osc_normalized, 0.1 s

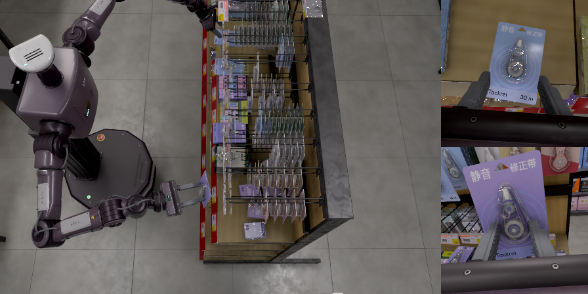R 613 -356 1217, 92 35 -18, 33 -94 -11, 40. L 616 549 908, 55 2 -84, 4 -100 1, 64. Base. Camera 689 -689 2490, -1 37 -93, 100 8 2

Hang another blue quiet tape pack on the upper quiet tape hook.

[-0.002, -0.001, 0.001, 0.000, 0.000, 0.000, 0.39, 0.041, 0.000, -0.055, -0.001, 0.000, -0.014, -0.17, 0.000, 0.000, 0.000]
